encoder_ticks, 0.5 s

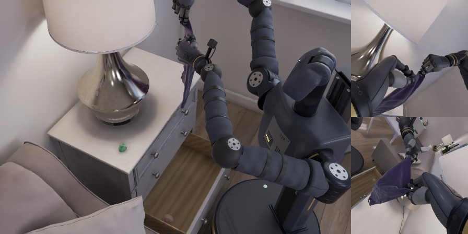R joints 39 121 -18 74 -32 100 105, 293 -563 1145, 20 -7 -98, 52 86 4, 0, tips 18 51 120, 28 57 126, 5 40 119, -10 42 56, -22 42 51. L joints 108 -19 -82 84 34 -26 152, 308 -426 1153, -44 -88 -17, -88 46 -11, 0, tips 14 -40 125, 24 -48 125, 7 -50 126, -10 -43 56, -22 -42 51. Torso joints 537. Camera 692 661 2007, -19 -63 -75, -96 28 1
2488,3428,1844,2893,1679,3187,3240,0,18,51,120,28,57,126,5,40,119,-10,42,56,-22,42,51,3276,1834,1114,2999,2435,1754,3776,0,14,-40,125,24,-48,125,7,-50,126,-10,-43,56,-22,-42,51,537

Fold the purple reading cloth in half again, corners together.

2612,3446,1746,2991,1688,3095,3307,0,20,71,109,20,36,117,4,36,116,-10,42,56,-21,42,51,3318,1856,1124,3010,2501,1757,3764,0,20,-76,107,18,-32,117,5,-32,116,-10,-44,55,-22,-42,51,537
